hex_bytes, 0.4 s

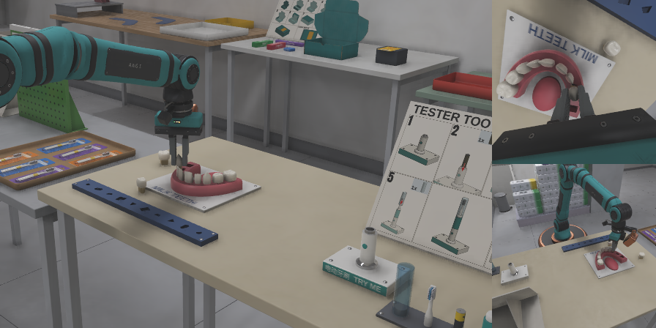R -153 537 1481, 0 100 0, -100 0 7, 16. Camera 1404, 1 34 94, 100 -2 0

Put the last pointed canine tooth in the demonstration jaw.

7FD80384F800800800E27
